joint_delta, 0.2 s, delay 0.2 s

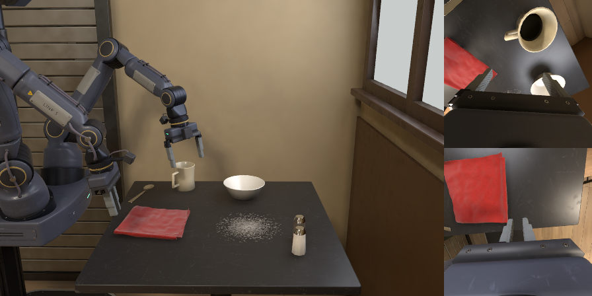R joints -24 6 -32 128 -20 36 9, 361 -256 852, 18 6 -98, -5 -100 -7, 20. L joints -9 35 11 91 -31 53 -15, 530 95 882, 19 -8 -98, 75 66 9, 110. Torso joints 411. Camera 687 -1366 1365, -2 96 -29, 100 2 -1

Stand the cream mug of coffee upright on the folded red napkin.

R506473495486486534483500 L456470439528484480680500
